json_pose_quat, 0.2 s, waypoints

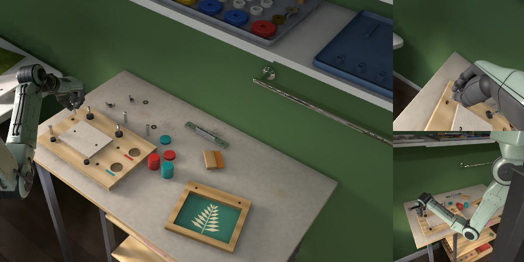R 482 391 84, 7 2 -100, 97 24 7, 0, tips 20 49 148, 31 65 150, 8 68 150, -13 51 67. Base. Camera 19 -813 1148, 48 54 -69, 77 -63 5
{"arm": {"position": [0.482, 0.391, 0.084], "rotation": [0.020, 0.614, 0.789, 0.028], "gripper": 0.000, "thumb": [0.020, 0.049, 0.148], "index": [0.031, 0.065, 0.150], "middle": [0.008, 0.068, 0.150], "ring": [-0.013, 0.051, 0.067]}, "base": [0.000, 0.000, 0.000]}

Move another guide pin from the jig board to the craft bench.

{"arm": {"position": [0.518, 0.405, 0.088], "thumb": [0.021, 0.056, 0.145], "index": [0.029, 0.061, 0.149], "middle": [0.007, 0.064, 0.148], "ring": [-0.013, 0.051, 0.068]}}
